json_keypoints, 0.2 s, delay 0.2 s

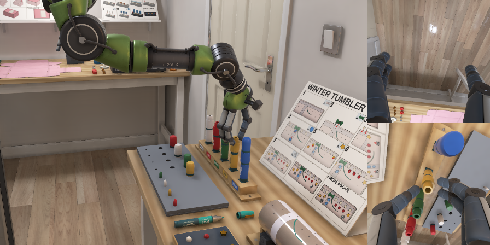R 582 -281 120, 0 -1 -100, -93 -37 1, 30, tips 0 -24 145, 12 23 146, -12 23 146. L 253 741 238, 0 0 -100, -100 0 0, 126, tips 0 75 145, 12 -74 147, -12 -74 147. Base. Camera 72 -1178 519, 34 88 -33, 93 -36 2
{"right": {"points": [582.1, -280.6, 240.5, 605.0, -272.1, 120.3, 558.4, -290.6, 120.6], "thumb": [0.0, -24.2, 145.2], "index": [11.5, 22.9, 146.2], "middle": [-11.5, 23.1, 146.4]}, "left": {"points": [253.3, 741.4, 358.1, 180.1, 741.1, 238.2, 326.2, 741.1, 237.9], "thumb": [0.0, 75.2, 145.4], "index": [11.5, -74.1, 146.5], "middle": [-11.5, -74.1, 146.5]}, "base": [0.0, 0.0, 0.000]}

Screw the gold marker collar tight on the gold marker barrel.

{"right": {"points": [583.7, -282.5, 241.3, 595.6, -260.5, 121.3, 570.2, -303.8, 121.3], "thumb": [0.0, -24.6, 145.2], "index": [11.5, 23.4, 146.2], "middle": [-11.5, 24.1, 146.1]}, "left": {"points": [253.6, 741.3, 358.1, 180.3, 741.0, 238.3, 326.4, 741.0, 237.9]}, "base": [0.2, 0.1, 0.000]}
